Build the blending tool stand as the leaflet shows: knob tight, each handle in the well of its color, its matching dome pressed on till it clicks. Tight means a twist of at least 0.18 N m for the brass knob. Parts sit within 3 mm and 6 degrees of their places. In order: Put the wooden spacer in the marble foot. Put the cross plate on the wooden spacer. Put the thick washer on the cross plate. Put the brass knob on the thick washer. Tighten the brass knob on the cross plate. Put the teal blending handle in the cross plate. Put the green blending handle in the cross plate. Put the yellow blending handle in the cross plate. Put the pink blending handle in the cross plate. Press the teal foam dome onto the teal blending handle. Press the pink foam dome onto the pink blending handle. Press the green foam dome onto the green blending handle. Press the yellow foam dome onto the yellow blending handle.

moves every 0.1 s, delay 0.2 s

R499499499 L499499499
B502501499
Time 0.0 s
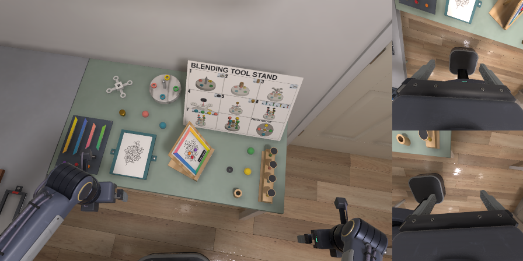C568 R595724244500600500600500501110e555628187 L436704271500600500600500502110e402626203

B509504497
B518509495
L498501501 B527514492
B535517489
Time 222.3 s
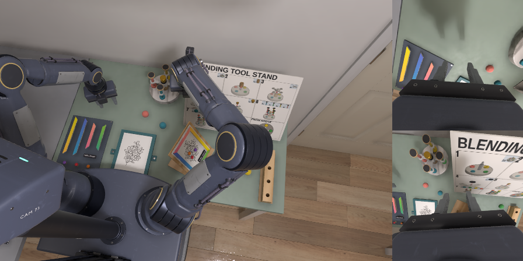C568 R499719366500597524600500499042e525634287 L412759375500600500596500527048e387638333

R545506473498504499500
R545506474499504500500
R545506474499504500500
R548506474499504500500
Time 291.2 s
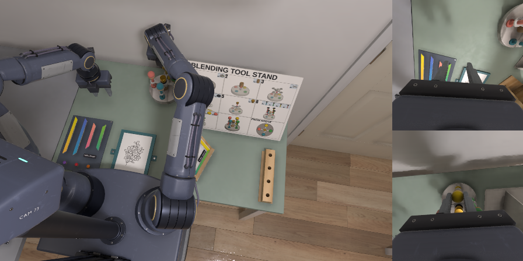C568 R471748417503599516599500483028e500668338 L412740376501600499600499501044e379633324

R500496498
hold
R500496499
hold
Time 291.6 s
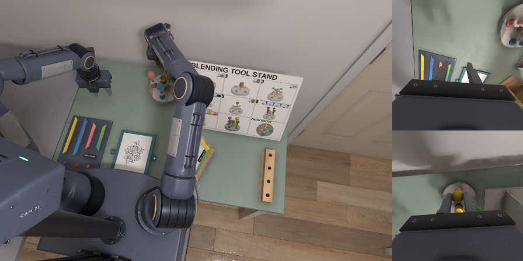C568 R471748417503599516599500483028e500668338 L412740376501600499600499501044e379633324

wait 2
R500500499
hold
R500501498
R500502498
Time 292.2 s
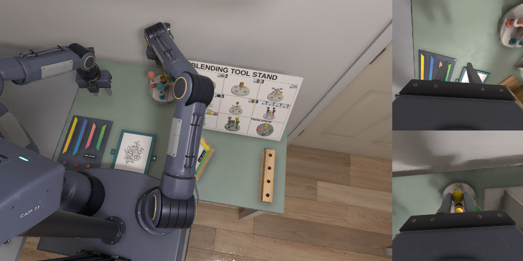C568 R471747417503599516599500483028e500667338 L412740376501600499600499501044e379632324

R500502499
R500502499
R500501499
hold
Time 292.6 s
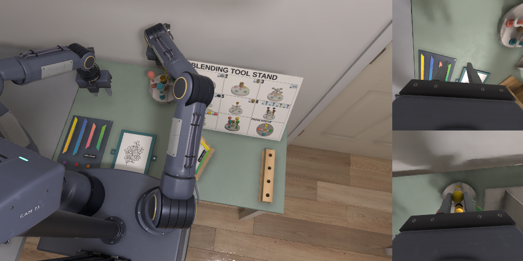C568 R471748417503599516599500483028e500668338 L412740376501600499600499501044e379632324

hold
R500501499500500500516
hold
hold
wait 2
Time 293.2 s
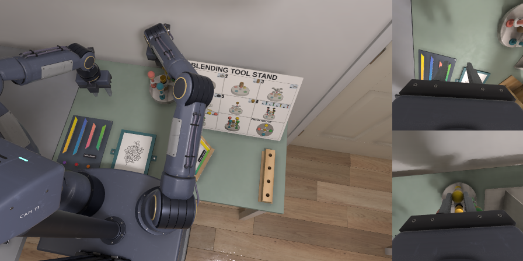C568 R471749417503599516599500483035e500668338 L412740376501600499600499501044e379633324

hold
R501497499
R501496499
R501493499
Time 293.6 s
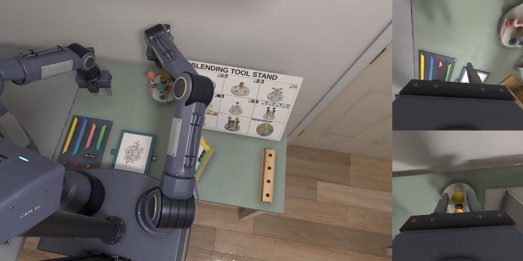C568 R471749417503599516599500483044e500668338 L412740376501600499600499501044e379633324

R500489498
R500485499
R500483499
R500484499
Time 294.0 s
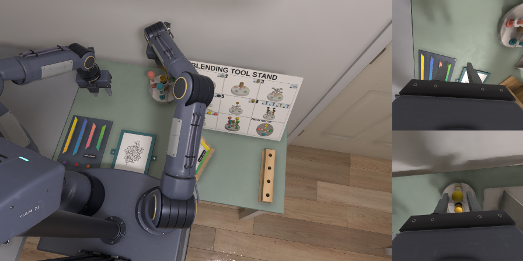C568 R471745417503599516599500483044e500666337 L412740376501600499600499501044e379632324

R500485500
R500487500
R500491499
hold
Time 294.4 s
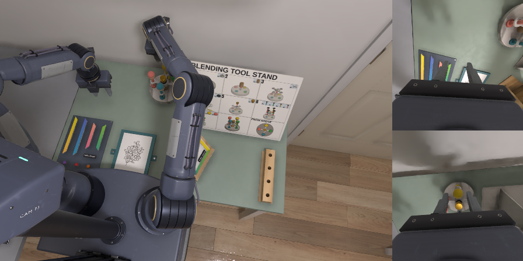C568 R471739417503599516599500483044e500664337 L412740376501600499600499501044e379633324

R500498499
hold
hold
hold
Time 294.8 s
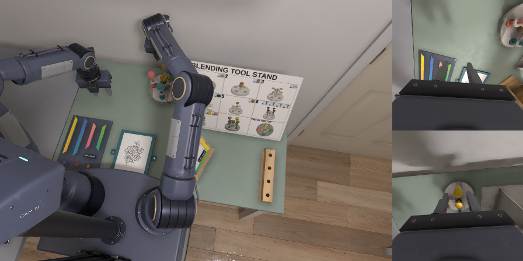C568 R471738417503599516599500483044e500664336 L412740376501600499600499501044e379633324

hold
hold
R501500498
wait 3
R500495498
R501489496
R501479493
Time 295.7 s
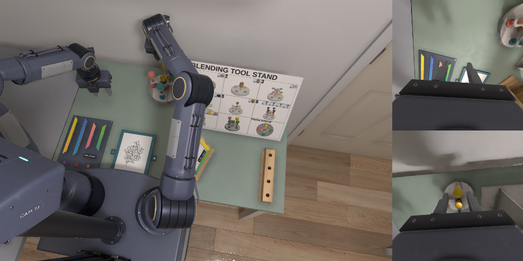C568 R471738417503599516599500483044e500664336 L412740376501600499600499501044e379633324

R500471488
R498467479
R498469470e512475479
R498477463
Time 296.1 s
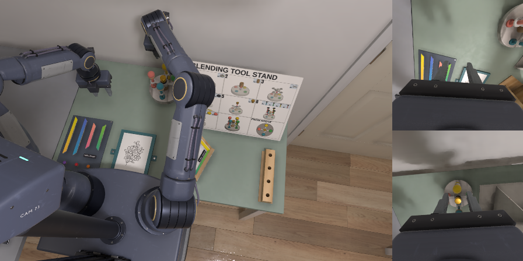C568 R471730414503599516599500483044e501659333 L412740376501600499600499501044e379632324

R498484460
R497490457
R497492456
R497493458
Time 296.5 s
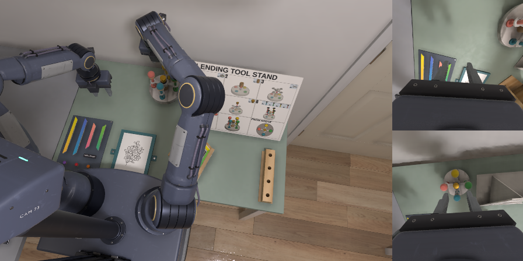C568 R470720398503599517599500483044e507645319 L412740376501600499600499501044e379632324

R497493466
R498495475
R499498484
R499499491
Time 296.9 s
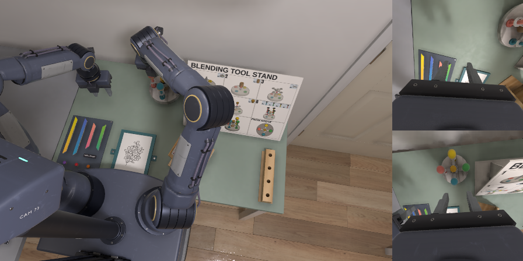C568 R469717382503599517598500483044e509638309 L412740376501600499600499501044e379632324

hold
hold
hold
hold
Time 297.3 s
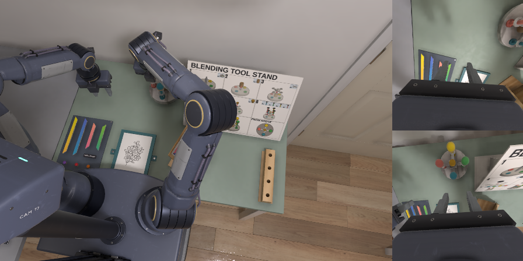C568 R468717379503599516599500483044e509637308 L412740376501600499600499501044e379632324

hold
hold
hold
hold
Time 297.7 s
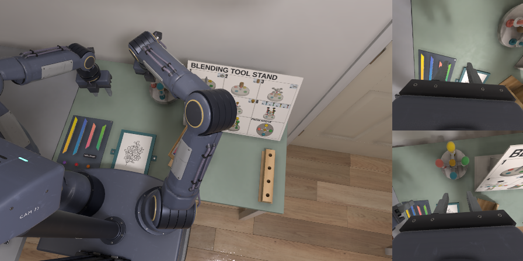C568 R468717379503599516599500483044e509637308 L412740376501600499600499501044e379632324

hold
hold
hold
hold
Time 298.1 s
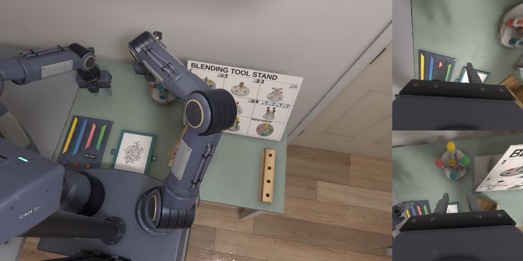C568 R468717379503599516599500483044e509637308 L412740376501600499600499501044e379632324

done
